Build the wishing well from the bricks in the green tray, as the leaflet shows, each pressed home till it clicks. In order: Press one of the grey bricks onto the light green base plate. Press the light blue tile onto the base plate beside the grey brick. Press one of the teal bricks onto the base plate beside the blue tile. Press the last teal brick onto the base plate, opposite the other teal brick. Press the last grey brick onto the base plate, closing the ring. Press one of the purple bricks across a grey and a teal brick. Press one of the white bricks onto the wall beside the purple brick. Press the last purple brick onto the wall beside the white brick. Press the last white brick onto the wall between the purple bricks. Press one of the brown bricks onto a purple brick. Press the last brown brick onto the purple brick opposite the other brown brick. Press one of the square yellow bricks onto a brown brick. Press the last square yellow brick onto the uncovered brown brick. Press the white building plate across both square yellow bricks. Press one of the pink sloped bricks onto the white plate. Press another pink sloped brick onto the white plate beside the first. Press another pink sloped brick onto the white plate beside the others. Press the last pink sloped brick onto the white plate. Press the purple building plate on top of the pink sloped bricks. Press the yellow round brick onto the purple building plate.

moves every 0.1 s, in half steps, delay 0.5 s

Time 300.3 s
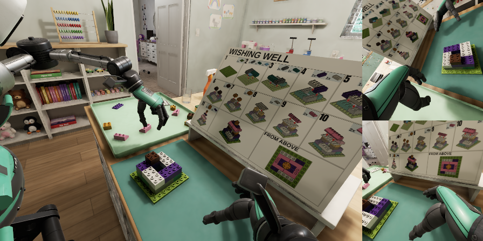C528 R529582303451572549571501570096t515488623i521606624m504606625r487607622l472604602e492530191 L478574376500600500401500511038t515480624i524426626m506427625r490460566l479461560e372521402

L534506570500464500500
L541504569502464499500
L544508570503464500500
L548506571503464500500e559496494
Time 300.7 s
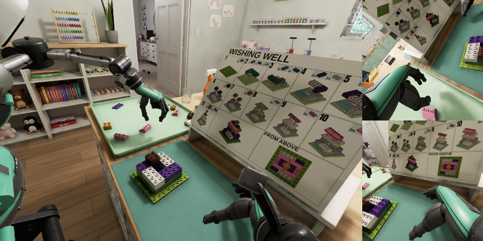C528 R528581303451572550571500570096t515488623i521606624m504606625r487607622l472604602e492531191 L478575391500600500401500484038t515480624i524426626m506427625r490460566l479461560e370521402

L550506570500466500500e562496492
L550508567500466500500e564500488
L548510559502470499500e564506488
L550504547503478498500e562506485
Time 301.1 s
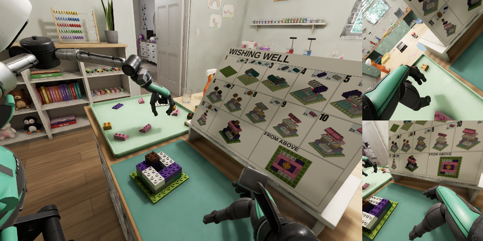C528 R529581303451572550571500570096t515488623i521606624m504606625r487607622l472604602e492531191 L485576404500600500408500461038t515480624i524426626m506427625r490460566l479461560e376521402

L543512535502486499500e553514487
L537502527502490499500
L524506517500492500500
L515504509
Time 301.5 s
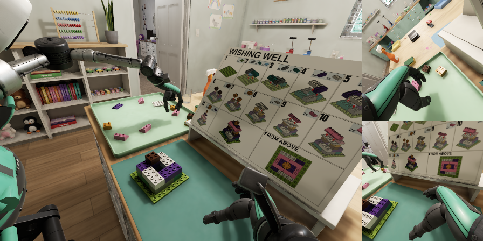C528 R529581303451572550571500570096t515488623i521606624m504606625r487607622l472604602e492531191 L495578419499600499421499439038t515480624i524426626m506427625r490460566l479461560e389521401

L506500505
L503500500502500499500
hold
hold
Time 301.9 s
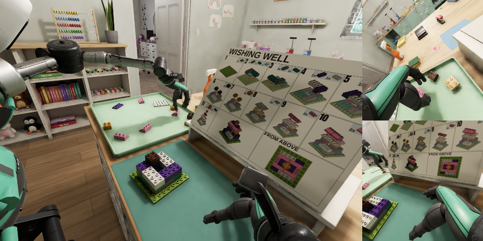C528 R529581303451572549571500570096t515488623i521606624m504606625r487607622l472604602e492531191 L504579427499600499428499430038t515480624i524426626m506427625r490460566l479461560e402523397

L500500500500498500500
L503502500500496500500
L506504501499490498500
L507506502498486497500
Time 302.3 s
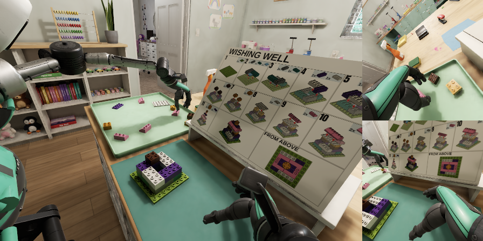C528 R529581303451572549571500570096t515488623i521606624m504606625r487607622l472604602e492531191 L505580427500600500429500430038t515480624i524426626m506427625r490460566l479461560e403523397

L511508504498480497500
L514508502499476496500
L517508502498474494500
L515508503498476494500
